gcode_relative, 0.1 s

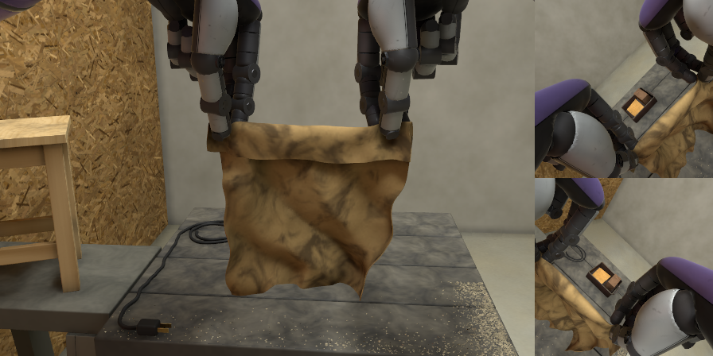R 565 -291 295, 0 0 -100, 98 19 0, 0, tips 30 70 215, 41 95 217, 10 87 219, -18 75 98, -39 74 89. L 566 -76 295, 0 0 -100, -97 24 0, 0, tips 26 -65 217, 41 -86 219, 11 -86 218, -18 -75 98, -39 -74 89. Camera -192 -238 438, 95 14 -28, 14 -99 -3

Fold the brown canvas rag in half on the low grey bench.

T2 G91 G1 X0.0 Y0.0 Z0.0 A0.0 B0.0 C0.0 S0.5
